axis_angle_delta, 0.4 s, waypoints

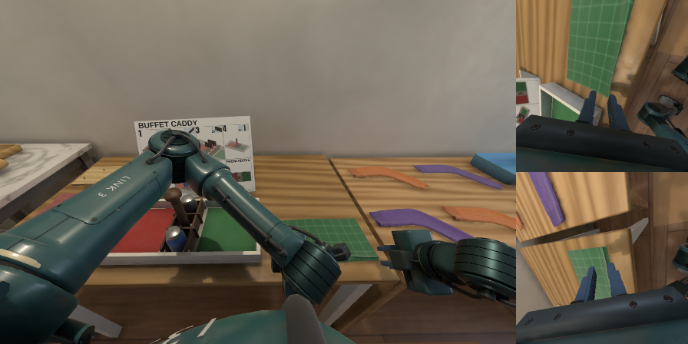R 388 -256 67, 49 11 -86, -85 -18 -50, 22. L 333 -11 67, 49 10 -87, -85 -19 -50, 22. Base. Camera 114 17 499, 78 16 -61, 20 -98 0

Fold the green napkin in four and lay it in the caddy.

right position: -0.1 0.0 1.5; rotation: -0.20 0.98 0.00 4.0
left position: 0.0 0.0 1.4; rotation: -0.18 0.98 -0.02 4.1
base: 0.0 0.0 0.0
